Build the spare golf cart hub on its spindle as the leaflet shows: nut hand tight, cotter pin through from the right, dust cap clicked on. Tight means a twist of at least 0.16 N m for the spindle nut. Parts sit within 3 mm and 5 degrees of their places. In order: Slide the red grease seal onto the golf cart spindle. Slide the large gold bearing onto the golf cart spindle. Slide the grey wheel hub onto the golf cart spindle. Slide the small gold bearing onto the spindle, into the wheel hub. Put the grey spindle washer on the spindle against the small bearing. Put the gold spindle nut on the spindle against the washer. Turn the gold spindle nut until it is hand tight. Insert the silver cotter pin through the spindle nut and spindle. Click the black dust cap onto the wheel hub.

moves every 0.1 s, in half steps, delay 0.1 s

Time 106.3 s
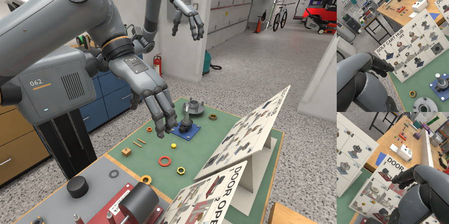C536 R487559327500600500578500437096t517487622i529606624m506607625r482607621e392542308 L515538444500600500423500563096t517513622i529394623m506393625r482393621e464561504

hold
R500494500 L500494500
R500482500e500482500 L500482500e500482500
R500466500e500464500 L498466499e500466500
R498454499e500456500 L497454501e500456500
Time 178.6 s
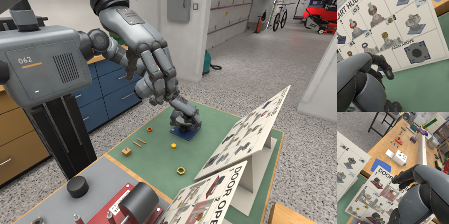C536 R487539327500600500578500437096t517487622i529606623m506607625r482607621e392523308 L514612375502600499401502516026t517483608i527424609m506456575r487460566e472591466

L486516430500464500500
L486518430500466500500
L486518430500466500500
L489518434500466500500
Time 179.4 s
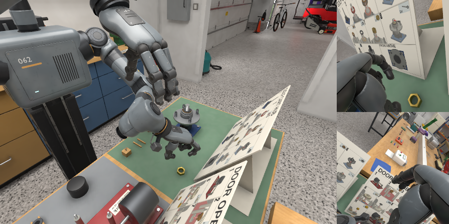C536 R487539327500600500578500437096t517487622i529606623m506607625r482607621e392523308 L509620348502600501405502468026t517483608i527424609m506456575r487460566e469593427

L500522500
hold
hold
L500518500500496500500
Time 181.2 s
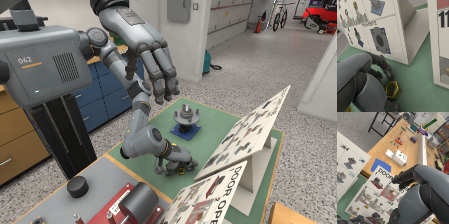C536 R487539327500600500578500437096t517487622i529606623m506607625r482607621e392523308 L509640347502600501407502463026t517483607i527424609m506456575r487460566e464597426

Li499511500
L500502500t500493500i499505500
Lt501505500i500500499
Lt501504499i500502498m500500498r500500499
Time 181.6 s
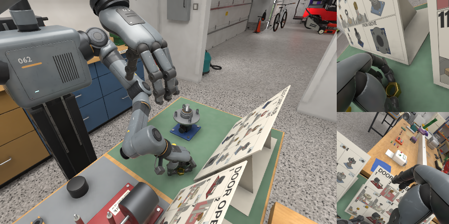C536 R487539327500600500578500437096t517487622i529606623m506607625r482607621e392523308 L509640347502600501407502463012t517474608i526434610m506456575r487460566e464597426

Lt501501499i500505497m500500497r500500497
hold
Lt500495499i499505499m500500497r500500497
Lt500495499i499505499m500500497r500500497
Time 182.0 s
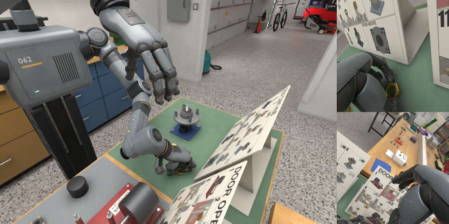C536 R487539327500600500578500437096t517487622i529606623m506607625r482607621e392523308 L509640347502600501407502463014t517476607i526436608m506456573r487460564e464597426

Lt500495499m500500497
Li500507498m500500497r500500497
L500498500m500500497r500500497
L501482503m500500497
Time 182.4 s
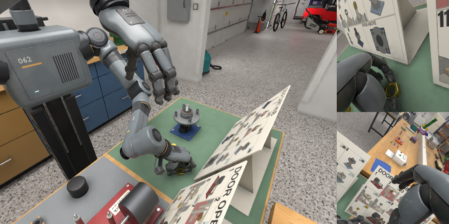C536 R487539327500600500578500437096t517487622i529606623m506607625r482607621e392523308 L509640347502600501407502463012t517474607i526435609m506456569r487460561e464597426

L503462508m500500497r500499497
L505442521500498500500
L507430537500494500500m500500497
L505430543500494500500m500499498r500499499
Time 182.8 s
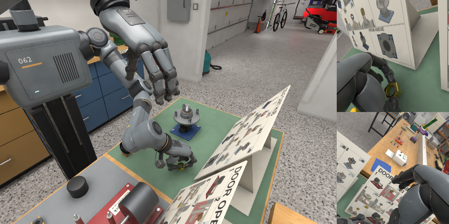C536 R487539327500600500578500437096t517487622i529606623m506607625r482607621e392523308 L509631350502600501408502461011t516474608i526435609m506456566r487459557e466597429

L504432538500496500500e559450542
L505432536500496500500e604386558
L510424547502494501500e601356561
L509420559501492503500e569366559
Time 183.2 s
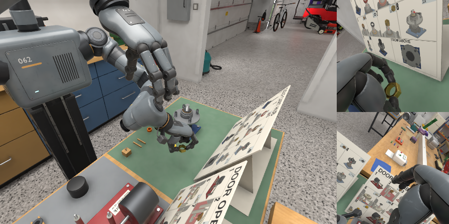C536 R487539327500600500578500437096t517487622i529606623m506607625r482607621e392523308 L510618357503600500409503459012t516474608i526435609m506455564r487458557e478585436

L508418563501492503500e544386558
L508424568501492503500e528400560
L513440576501492503500e516408570
L515460588501494503500e504410583
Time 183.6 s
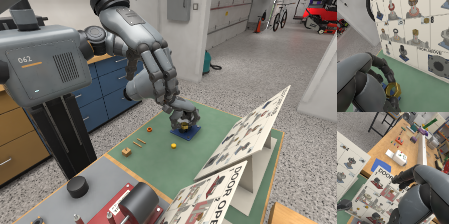C536 R487539327500600500578500437096t517487622i529606623m506607625r482607621e392522308 L513599373503600500412503453012t516474608i526435609m506455564r487458557e489555454

Re501502503 L516480596501494503500e491416589
L515492598502492501500e481438587
L514496596500492500500e473458586
L513500589499494502500e468468578
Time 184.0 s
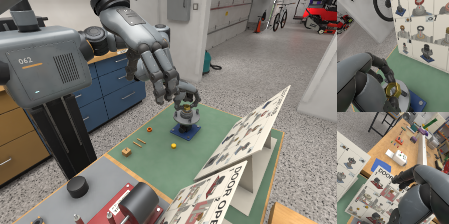C536 R487539327500600500578500437096t517487622i529606623m506607625r482607621e392523308 L516595391503600501414503450012t516474608i526435609m506455564r487458557e487543469

L510506573501496503500
L506516550502496501500
L504526523
L502526507
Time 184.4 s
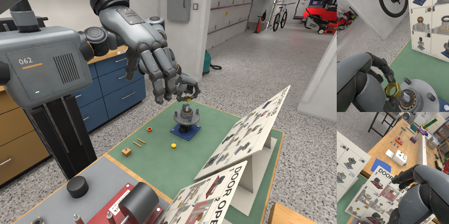C536 R487539328500600500578500437096t517487622i529606623m506607625r482607621e392523309 L518597407502600501416502446012t516474608i526435609m506455564r487458557e481538482

L500514500
hold
hold
hold
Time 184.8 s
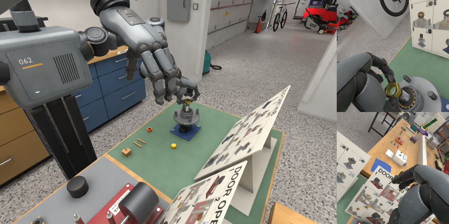C536 R487539327500600500578500437096t517487622i529606623m506607625r482607621e392523309 L518601408502600501416502446012t516474608i526435609m506455564r487458557e481539483

hold
L502506494
L505510493
L504508495
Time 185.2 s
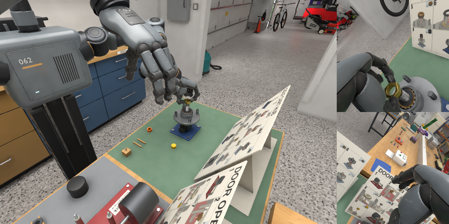C536 R487539328500600500578500437096t517487622i529606623m506607625r482607621e392523309 L518601407502600501416502446012t516474608i526435609m506455564r487458557e481539482

L501502498
hold
hold
hold
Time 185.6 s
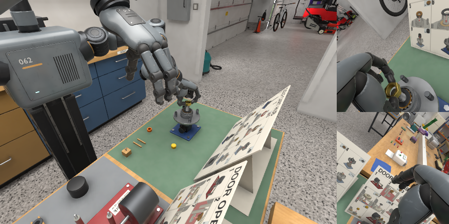C536 R487539327500600500578500437096t517487622i529606623m506607625r482607621e392523309 L519602407502600501416502446012t516474608i526435609m506455564r487458557e482540482

hold
L500504500
L500510500
L497512501
L497512501
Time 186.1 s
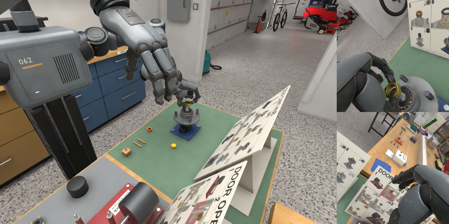C536 R487539327500600500578500437096t517487622i529606623m506607625r482607621e392523309 L519603407502600501416502446012t516474608i526435609m506455564r487458557e482540482

L497512501
L500512500
L501512498
L501512498
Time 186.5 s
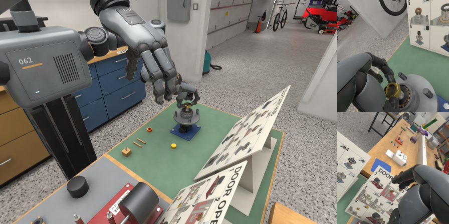C536 R487539328500600500578500437096t517487622i529606623m506607625r482607621e392523309 L519606407502600501416502446012t516474607i526435609m506455564r487458557e482541481

L501510498
L501510498
L498510499
L498512499
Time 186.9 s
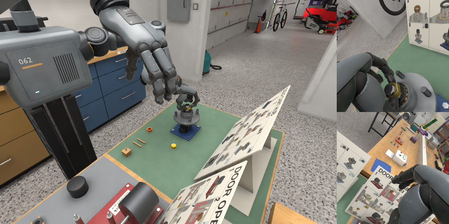C536 R487539328500600500578500437096t517487622i529606623m506607625r482607621e392523309 L519608407502600501416502446012t516474607i526435609m506455564r487458557e482542481

L499510497
L501498498500500500500
L501498498
hold
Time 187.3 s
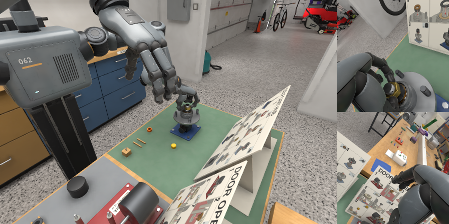C536 R487539328500600500578500437096t517487622i529606623m506607625r482607621e392523309 L519608407502600501416502446012t516473607i526435609m506455564r487458557e482543481

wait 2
Lt503497499i499508497r500499500
Lt502498500i499506498
Lt501499500i500502499r500499500
Lt500501500i500499500r500501500
Li500499500r500501500
Lt500503500i500498500
Li500498500
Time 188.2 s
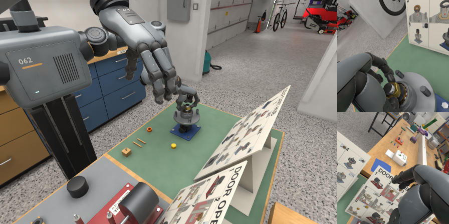C536 R487539328500600500578500437096t517487622i529606623m506607625r482607621e392523309 L519608407502600501416502446013t516474608i526434610m506455564r486458557e482543481

Lt500506500i501493499m500500502r500501502
Lt501509500i501490499m500501505r500501505
Lt501507500m500502507r500502506
Lm500501507r500501506
